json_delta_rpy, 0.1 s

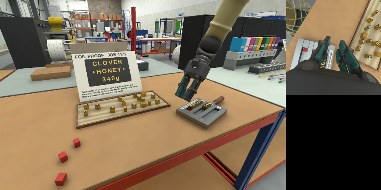R 537 -356 958, 1 54 -84, 100 -2 0, 29. Base. Camera 225 105 1210, 72 -55 -43, -61 -80 0

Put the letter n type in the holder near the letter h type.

{"arm": {"position": {"x": 11.2, "y": 16.9, "z": 1.8}, "rotation": {"roll": -0.1, "pitch": 0.2, "yaw": -0.6}}}
